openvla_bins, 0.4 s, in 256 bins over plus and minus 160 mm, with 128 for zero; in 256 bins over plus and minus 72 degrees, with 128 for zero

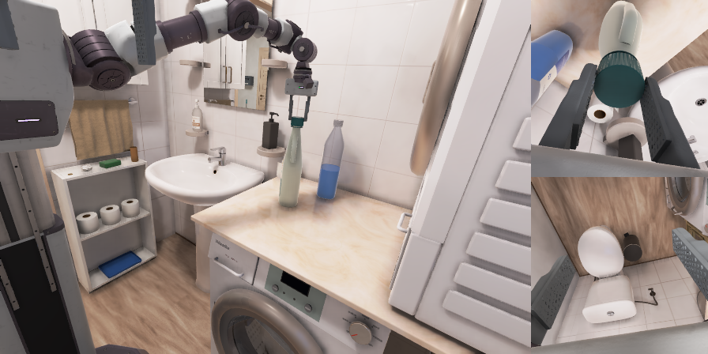R -170 -127 232, -7 93 35, 58 -25 77, 104. L 118 -208 885, -6 93 36, -99 -10 8, 44. Camera 1332, 7 -93 -35

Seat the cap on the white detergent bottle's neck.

128 128 128 128 128 128 255 127 131 129 124 172 145 74
